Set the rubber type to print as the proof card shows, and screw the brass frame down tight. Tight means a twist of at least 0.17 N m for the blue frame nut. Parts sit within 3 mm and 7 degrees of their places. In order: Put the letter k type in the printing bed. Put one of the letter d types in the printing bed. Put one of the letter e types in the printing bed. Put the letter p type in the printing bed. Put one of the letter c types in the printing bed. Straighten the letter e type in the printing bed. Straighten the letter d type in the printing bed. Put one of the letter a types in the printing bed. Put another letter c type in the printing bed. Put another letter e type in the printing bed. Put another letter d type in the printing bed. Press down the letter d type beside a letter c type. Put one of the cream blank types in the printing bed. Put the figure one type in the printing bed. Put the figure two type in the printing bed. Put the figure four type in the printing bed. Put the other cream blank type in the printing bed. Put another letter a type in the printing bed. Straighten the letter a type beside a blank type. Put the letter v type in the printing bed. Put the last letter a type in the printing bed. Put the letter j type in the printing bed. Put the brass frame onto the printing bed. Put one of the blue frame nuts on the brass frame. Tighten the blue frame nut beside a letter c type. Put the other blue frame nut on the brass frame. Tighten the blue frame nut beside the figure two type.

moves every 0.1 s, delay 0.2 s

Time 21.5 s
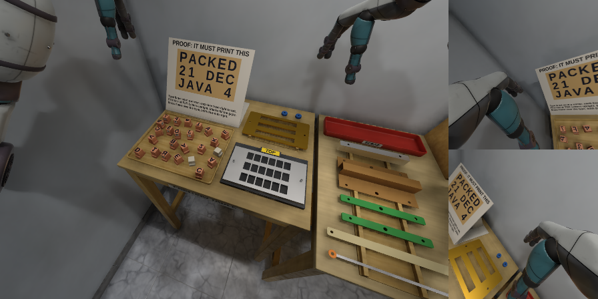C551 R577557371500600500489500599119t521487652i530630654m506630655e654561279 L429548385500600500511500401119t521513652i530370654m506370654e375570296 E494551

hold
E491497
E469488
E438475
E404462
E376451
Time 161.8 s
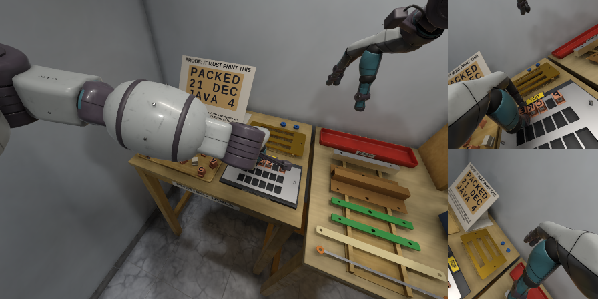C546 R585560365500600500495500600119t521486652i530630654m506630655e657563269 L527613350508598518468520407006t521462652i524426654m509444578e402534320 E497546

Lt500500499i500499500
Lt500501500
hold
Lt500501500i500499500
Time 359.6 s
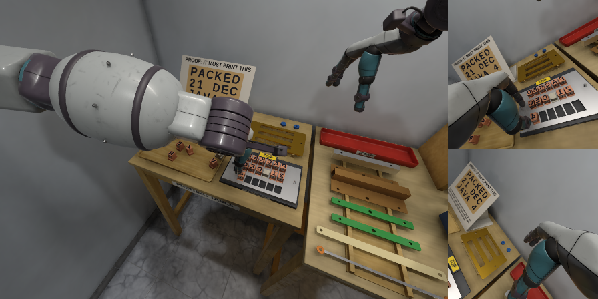C546 R585560365500600500495500600119t521486652i530630654m506630654e657564268 L510603337500600499486499401014t521466653i523418655m509446593e393525315 E497546

L490501513500481501500e511500506
Re500502501 L490501514500481501500
L491500513500480501500
L491497514501480501500
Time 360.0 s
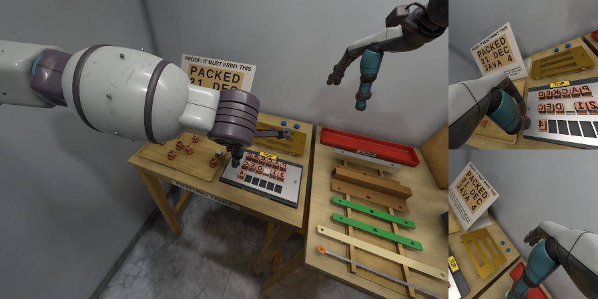C546 R585559365500600500495500600119t521486652i530630654m506630654e657563269 L507601341501600499511499401014t521467653i523418655m509446593e395524316 E497546

L490502512500481501500
L490500515500481501500
L490500515500481501500
L490500514500481501500e511499504
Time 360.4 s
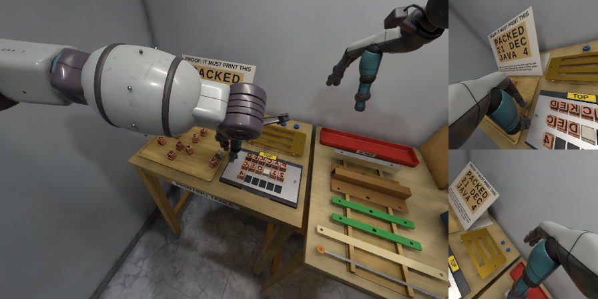C546 R585560365500600500495500600119t521486652i530630654m506630654e657564269 L503602347501600499538499408014t521467653i523418655m509446593e399526318 E497546

Re500500500 L490501513500481501500e514485504
Re500501501 L491500513501481501500e517473503
Re500503501 L492502512501482501500e516476503
L493501513500484500500e513484502
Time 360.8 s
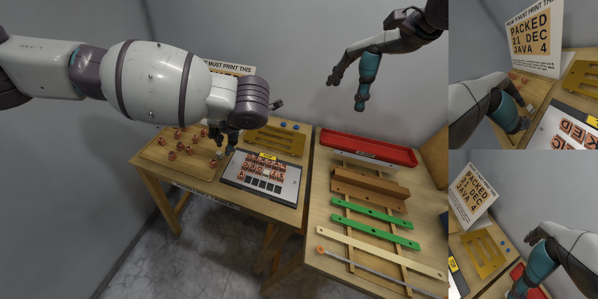C546 R585560365500600500495500600119t521486652i530630654m506630654e657563268 L498603353500600499563499422014t521467653i523418655m509446593e403525320 E497546

L494507509500487500500e512490502
Re500501500 L495510507500489501500e512490502
L497510504500493501500
L499506503500496500500
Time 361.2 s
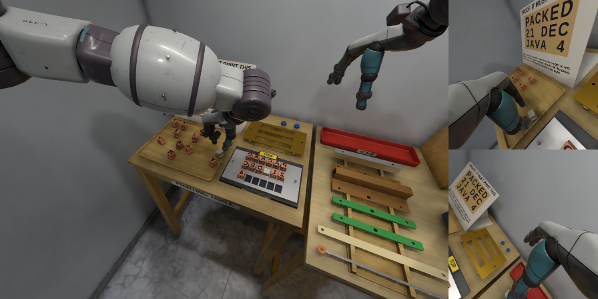C546 R585558365500600500495500600119t521486652i530630654m506630654e657562269 L495603357500600500579500438014t521467653i523418655m509446593e409515321 E497546

L498509500
L499504501
hold
hold
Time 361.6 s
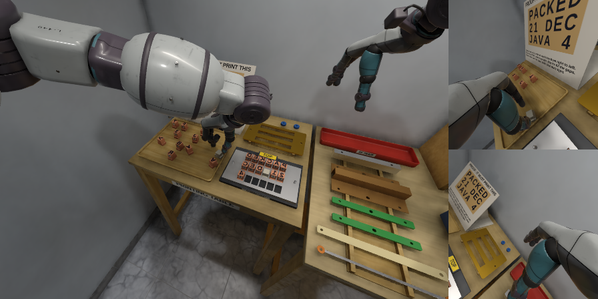C546 R585560365500600500495500600119t521486652i530630654m506630654e657564269 L495607359500600500582500443014t521467653i523418655m509446593e411517322 E497546

L500500500
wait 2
L501502501
L501503502e505498501
L501506502
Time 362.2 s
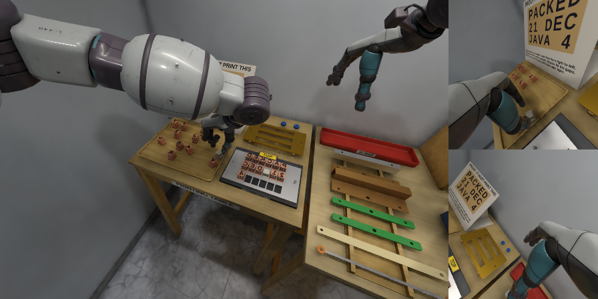C546 R585560365500600500495500600119t521486652i530630654m506630654e657563269 L494608359500600500582500442014t521467653i523418655m509446593e411518322 E497546

L500507501
L500510499
L500509500
L500509500
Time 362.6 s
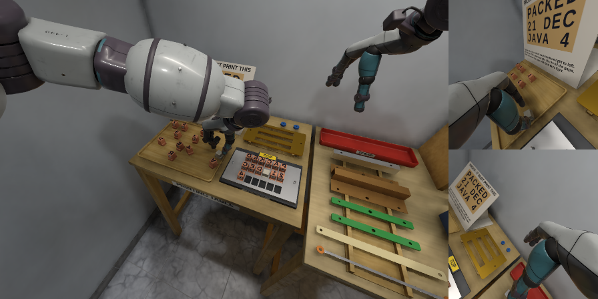C546 R585561365500600500495500600119t521486652i530630654m506630654e657564269 L495611360500600499582500442014t521467653i523418655m509446593e412519322 E497546

L500508500
L500507500
L500506500
hold
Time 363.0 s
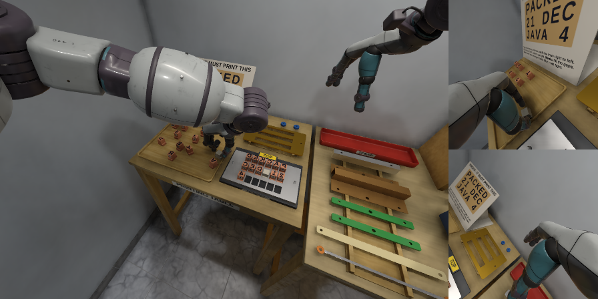C546 R585560365500600500495500600119t521486652i530630654m506630654e657564268 L495615359500600499582500442014t521467653i523418655m509446593e412522323 E497546

L501502500
Lt500497500i500503500
Lt500494500i501506500
Li501506500
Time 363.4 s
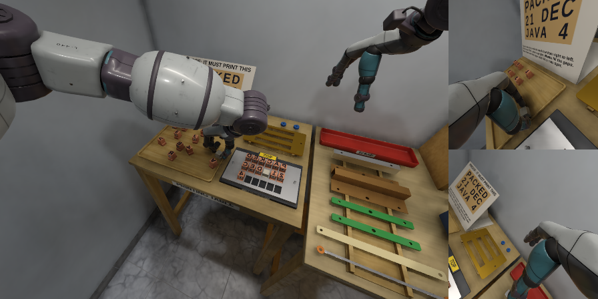C546 R585560365500600500495500600119t521486652i530630654m506630654e657564268 L495616359500600500582500442014t521467653i523418655m509446593e413523323 E497546

Lt500495500i501507500
Lt500498499i500503499
Lt501494498i501507498m500500498
Lt501493498m500500496
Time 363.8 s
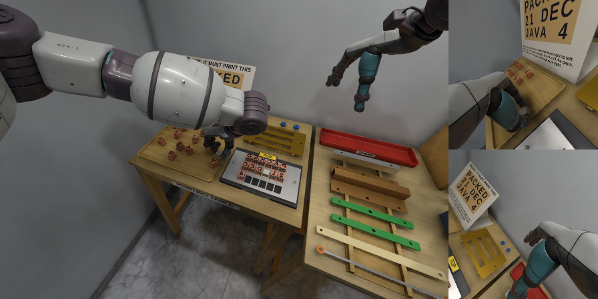C546 R585560365500600500495500600119t521486652i530630654m506630654e657564268 L495616359500600500582500442008t521463654i524423656m509446593e413523323 E497546

L500500500t501492498i501508498
Lt500491498i501508498m500500496
Lt501490498i502509498m500500496
Li502510497m500500496
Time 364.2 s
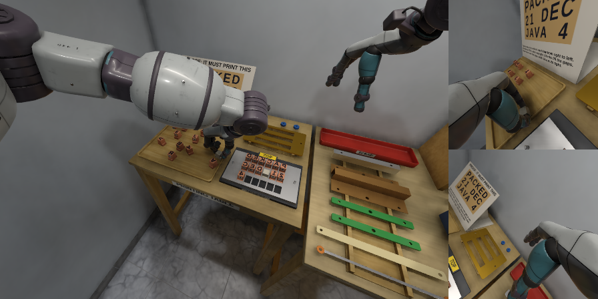C546 R585560365500600500495500600119t521486652i530630654m506630654e657564268 L495616359500600500582500443008t521463653i524424655m509446589e413523323 E497546

Lt501488497i502511497m500500497
Lm500499497
Lt501486496i502512496m500499497
hold
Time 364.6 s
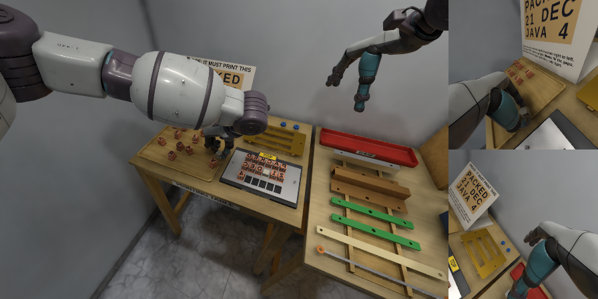C546 R585560365500600500495500600119t521486652i530630654m506630654e657564269 L495616359500600500582500443007t522463654i524425655m509446585e413523323 E497546

Lt501485496i502514496m500500497
hold
Lt501484496
Lt500489497i501508497m500500502
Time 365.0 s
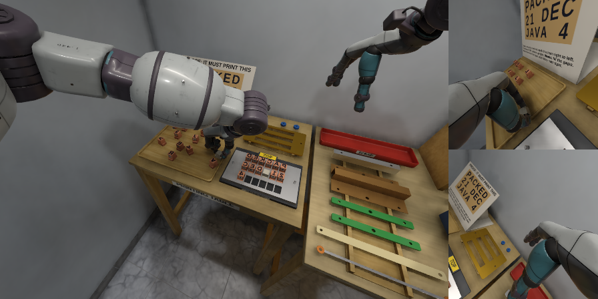C546 R585560365500600500495500600119t521486652i530630654m506630654e657564268 L495616359500600500582500443007t522462654i524425655m509445581e413523323 E497546

Lt500496499i500500499m500503506
Lt499501500i499495500m500501507
Lt499502500i499495500m500500505
Li499495500m500500503
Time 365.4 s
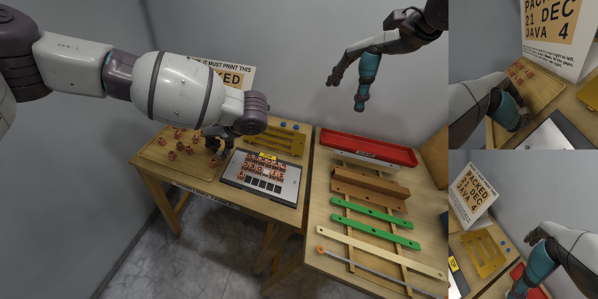C546 R585560365500600500495500600119t521486652i530630654m506630654e657564268 L495616359500600500582500443007t522462654i524425655m509446583e413523323 E497546

Li500498500m500500503
Lm500500503
Lt500501499i500501500m500500503
Lm500500503
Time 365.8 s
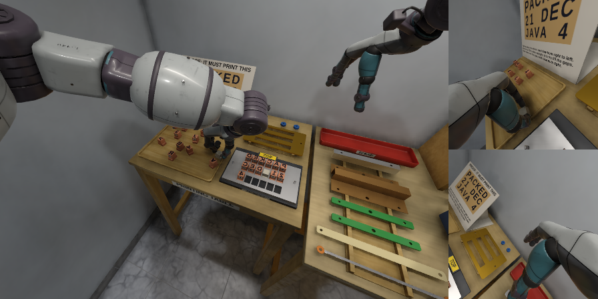C546 R585560365500600500495500600119t521486652i530630654m506630654e657564268 L495616359500600500582500443011t521464654i523419655m509447589e413523323 E497546

Lm500499502
hold
Lt500500501
hold
L500499500
L500498501t500499500
hold
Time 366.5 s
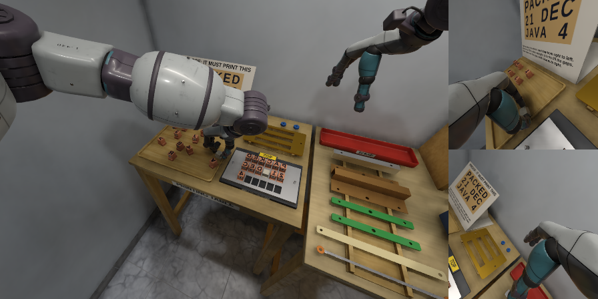C546 R585560365500600500495500600119t521486652i530630654m506630654e657564268 L495616359500600500582500442012t521465653i523420655m509446593e413523323 E497546

hold
hold
L499499500500497500500
L500498500500495500500
L500498500500496500500
